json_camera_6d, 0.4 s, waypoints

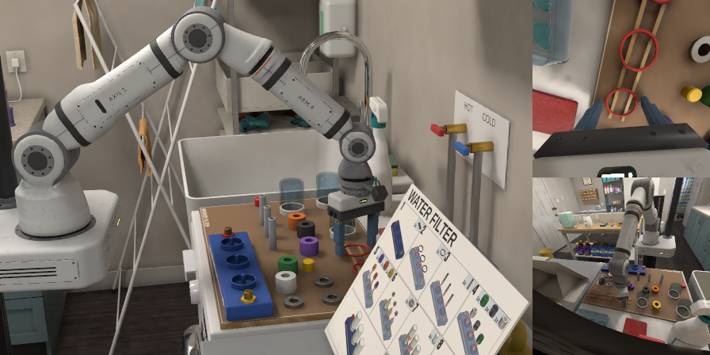R 186 141 1638, 3 94 33, -87 19 -46, 70. Base. Camera 708, -3 -94 -33
{"arm": {"position": [0.186, 0.141, 1.638], "rotation": [0.496, 0.273, -0.824, -0.868, 0.187, -0.460], "gripper": 0.070}, "base": [0.000, 0.000, 0.000]}

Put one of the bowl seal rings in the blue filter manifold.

{"arm": {"position": [0.187, 0.143, 1.639], "rotation": [0.496, 0.273, -0.824, -0.868, 0.188, -0.460], "gripper": 0.029}, "base": [0.000, 0.000, 0.000]}
